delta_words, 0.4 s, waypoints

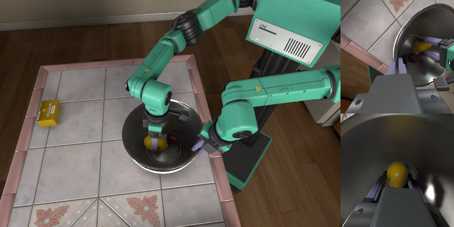R -44 697 366, -6 99 -13, 11 14 98, 54. L 88 624 308, -28 94 17, -81 -33 49, 7. Camera 750, 1 82 58, 100 -1 0

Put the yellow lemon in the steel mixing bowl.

R left 3 down 11 near 1 tipaway 0 close 7 L left 1 down 4 tipaway 0 close 2
